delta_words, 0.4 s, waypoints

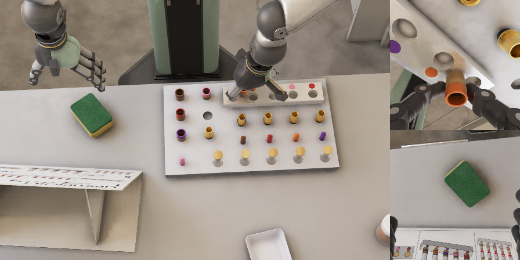R -302 1179 738, 0 100 0, 100 0 3, 126, tips 0 -75 145, 23 74 147, 0 74 147, -23 74 147. L 88 1299 781, -17 97 17, -74 -2 -67, 16, tips 0 18 145, 23 -90 139, 0 -16 146, -23 -90 139. Base. Camera 2255, -2 89 46, 100 2 0

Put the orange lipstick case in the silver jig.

R right 0 tipaway 0 L right 1 down 3 near 1 tipaway 0 close 3t500499499i500500500m500501499r500500500 B500500500
